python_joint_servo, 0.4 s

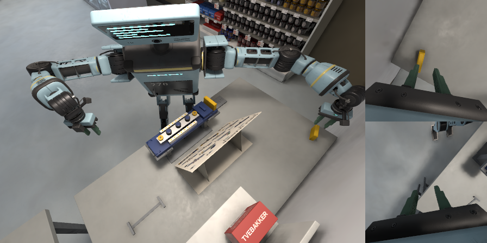R joints 143 70 -104 121 -77 95 50, 411 -340 243, 0 0 -100, 0 100 0, 41. L joints 130 90 -109 55 -87 87 -63, 325 785 128, -1 0 -100, -48 -88 1, 36. Torso joints 407. Base. Camera 798 129 887, -56 -6 -83, -1 100 -7
right.servo_j([2.498, 1.224, -1.808, 2.105, -1.336, 1.664, 0.877])
right.gripper.move(0.041)
left.servo_j([2.276, 1.570, -1.899, 0.962, -1.525, 1.510, -1.107])
left.gripper.move(0.036)
torso.move(0.407)
base.move(0.000, 0.000, 0.000)

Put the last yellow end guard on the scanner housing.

left.servo_j([2.156, 1.501, -1.963, 0.797, -1.377, 1.380, -1.238])
